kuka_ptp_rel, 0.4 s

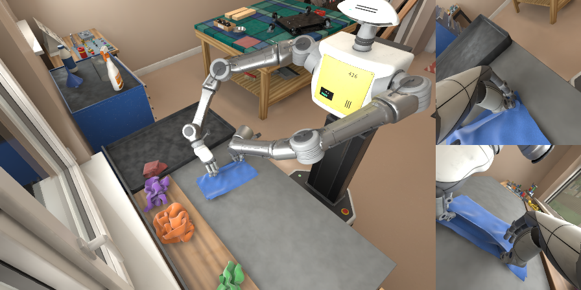R joints 63 55 -110 65 0 47 54, 629 -265 39, 2 22 -97, 8 97 22, 30, tips 15 28 134, 25 74 135, 7 74 136, -11 74 131. L joints 76 -3 -97 55 -85 44 154, 459 -250 24, 2 25 -97, 8 96 25, 0, tips 17 -43 135, 27 -56 136, 6 -55 136, -12 -51 131. Torso joints 793. Base. Camera 1027 448 1061, -37 -59 -72, -81 59 -7

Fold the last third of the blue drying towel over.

R: PTP_REL {A1 3.65, A2 -0.85, A3 -3.23, A4 -1.91, A5 -2.27, A6 -0.20, A7 4.03}
R: GRIP(29.6)
L: PTP_REL {A1 0.00, A2 -0.04, A3 0.01, A4 -0.06, A5 0.02, A6 0.02, A7 -0.03}
